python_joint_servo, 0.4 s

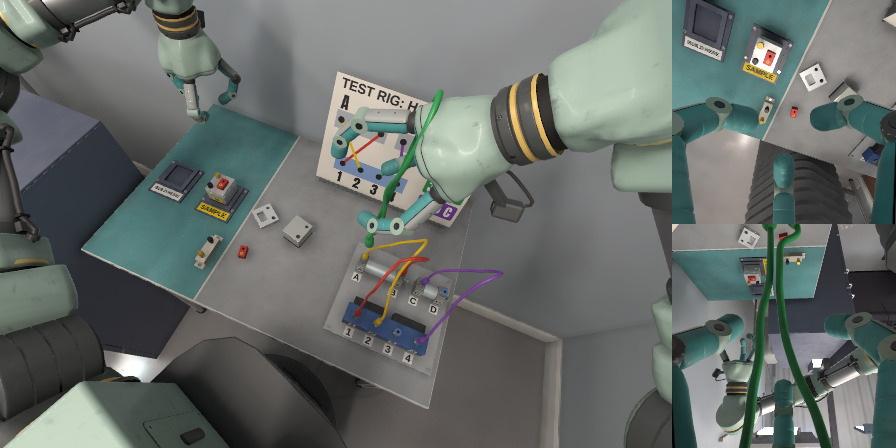R joints 110 13 -64 80 -89 107 60, 422 83 487, -19 58 -79, -94 13 32, 73, tips 0 -44 146, 39 22 146, -39 22 146. L joints 131 65 -114 89 -121 130 -43, 448 466 327, 0 0 -100, 95 -31 0, 44, tips 0 31 133, 26 -15 133, -26 -15 133. Torso joints 384. Base. Camera 223 -6 765, 41 25 -88, 65 -76 9
right.servo_j([1.920, 0.233, -1.124, 1.392, -1.546, 1.875, 1.045])
right.gripper.move(0.073)
right.move_thumb(0.000, -0.044, 0.146)
right.move_index(0.039, 0.022, 0.146)
right.move_middle(-0.039, 0.022, 0.146)
left.servo_j([2.283, 1.138, -1.992, 1.551, -2.119, 2.275, -0.751])
left.gripper.move(0.044)
left.move_thumb(0.000, 0.031, 0.133)
left.move_index(0.026, -0.015, 0.133)
left.move_middle(-0.026, -0.015, 0.133)
torso.move(0.384)
base.move(0.000, 0.000, 0.000)

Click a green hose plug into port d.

right.servo_j([1.863, 0.097, -1.077, 1.507, -1.577, 1.765, 1.045])
right.gripper.move(0.074)
right.move_thumb(0.000, -0.045, 0.146)
right.move_index(0.039, 0.022, 0.147)
left.servo_j([2.284, 1.136, -1.992, 1.550, -2.119, 2.277, -0.752])
left.move_index(0.026, -0.015, 0.132)
